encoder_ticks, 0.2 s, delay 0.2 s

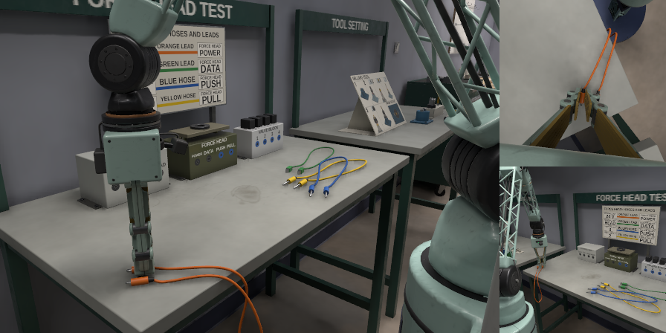R joints -35 27 127 0 26 -19, 508 337 875, 0 0 -100, -81 59 0, 11. Torso joints 26. Camera -18 689 1234, 60 -74 -29, -78 -63 0
1648,2352,3489,2049,2347,1837,11,26

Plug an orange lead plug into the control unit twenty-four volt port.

1670,2316,3458,2047,2416,1883,0,26
